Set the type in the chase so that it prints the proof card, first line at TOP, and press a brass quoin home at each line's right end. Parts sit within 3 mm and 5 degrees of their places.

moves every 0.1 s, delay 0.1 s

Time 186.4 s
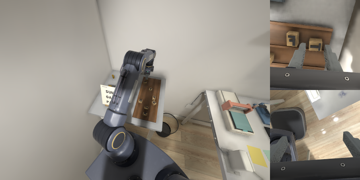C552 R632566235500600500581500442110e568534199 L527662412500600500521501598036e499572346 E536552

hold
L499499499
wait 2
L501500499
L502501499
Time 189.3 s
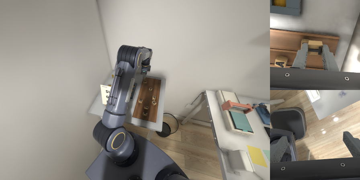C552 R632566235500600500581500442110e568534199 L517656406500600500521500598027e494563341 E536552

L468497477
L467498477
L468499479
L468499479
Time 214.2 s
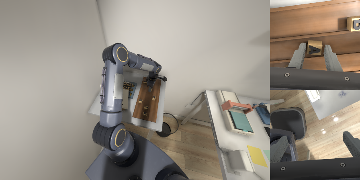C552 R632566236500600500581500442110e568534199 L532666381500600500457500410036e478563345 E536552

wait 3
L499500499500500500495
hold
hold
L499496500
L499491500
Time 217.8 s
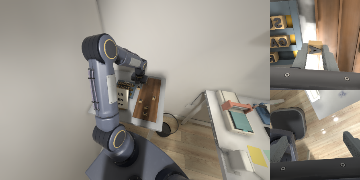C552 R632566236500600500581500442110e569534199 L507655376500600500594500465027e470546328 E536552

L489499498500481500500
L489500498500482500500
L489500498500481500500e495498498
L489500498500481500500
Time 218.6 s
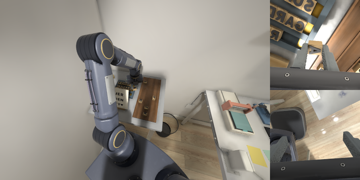C552 R633566236500600500581500442110e569534199 L498655374500600500597500523027e468544324 E536552

L489500498500481500500
L489500498500481500500
L490500497500481500500
L490500496500481500500
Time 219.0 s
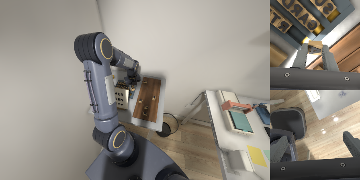C552 R633566236500600500581500442110e569534199 L493656374500600500587500549027e467543323 E536552

L489500497500481500500
L489501497500482500500
L489501497500481500500
L489501497500481500500
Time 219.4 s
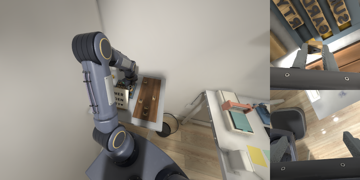C552 R632566236500600500581500442110e569534199 L489656373500600499570500571027e467542322 E536552

L489500498500481500500
L490500497500481500500
L489501497500481500500
L489502497501481500500
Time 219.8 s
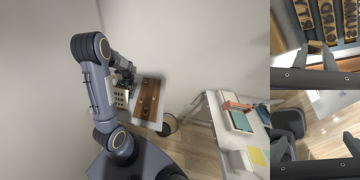C552 R633566236500600500581500442110e569534199 L485656372500600499551500586027e467542321 E536552

L489503498501482500500
L491504498500485500500
L495510499500491500500
L498515499
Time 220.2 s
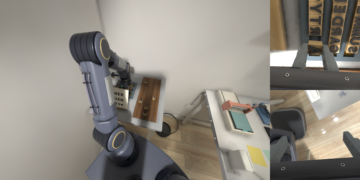C552 R633566236500600500581500442110e569534199 L481658371500600500527500596027e467541320 E536552

L499513499
L500508499500500500500
hold
hold
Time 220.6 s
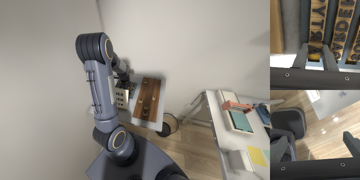C552 R632566236500600500581500442110e569534199 L481663371500600500524500597027e469543324 E536552

L499499499
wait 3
L499500500
L499501500
L500502500
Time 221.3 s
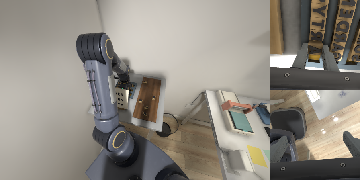C552 R633566236500600500581500442110e569534199 L481663371500600500524500597027e468543324 E536552

L500503499
L499504498
L499505499
L498504499
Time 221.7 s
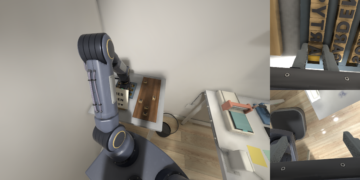C552 R633566236500600500581500442110e569534199 L481665371500600500524500597027e469544325 E536552

L496503500
L495501500
hold
hold
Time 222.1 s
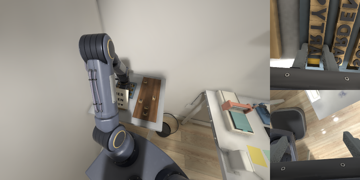C552 R632566236500600500581500442110e569534199 L480666371500600500524500597027e469545326 E536552

L498499499500500500514
L498499499500500500509
hold
hold
hold
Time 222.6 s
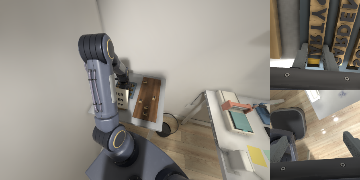C552 R632566236500600500581500442110e568534199 L480666371501600500524500597027e468545326 E536552

hold
hold
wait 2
L500496499
L500491499
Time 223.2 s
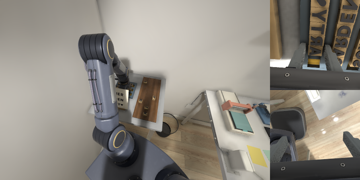C552 R633566236500600500581500442110e569534199 L480666371500600500524500597036e469545326 E536552

L502484499
L507480498
L519484496
L529489493
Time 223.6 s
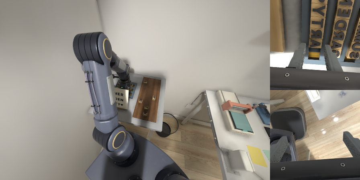C552 R633566236500600500581500442110e569534199 L482660371501600500524500597036e468542322 E536552

L534494492
L535496491
L534497491
L533498491500500500500
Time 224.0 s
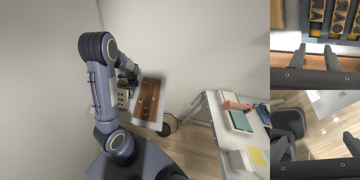C552 R633566236500600500581500442110e569534199 L496657368500600500524500597036e472541320 E536552

L532498491
L533498492
L534498493
L534499493e516504503
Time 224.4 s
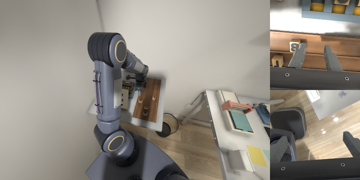C552 R633566236500600500581500442110e569534199 L510657365500600500524500597036e479541320 E536552

L535500492
L535501492
L535503491
L534504492
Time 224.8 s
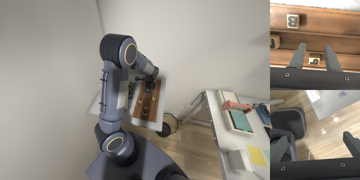C552 R632566236500600500581500442110e568534199 L527657361500600500524500597036e489544321 E536552

L529508493
L522512494
L511515497
L503515499
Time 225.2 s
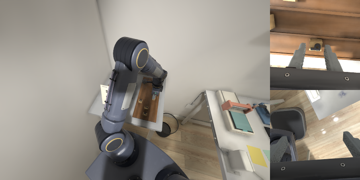C552 R632566236500600500581500442110e568534199 L537661359500600500524500597036e496546321 E536552

L499513500
L499508500
hold
hold
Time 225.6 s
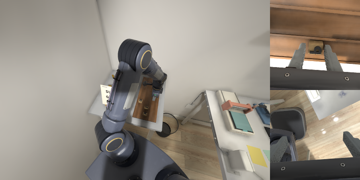C552 R632566236500600500581500442110e568534199 L537666359500600500524500597036e499549323 E536552

hold
L498500500500500500487
hold
hold
L500499499
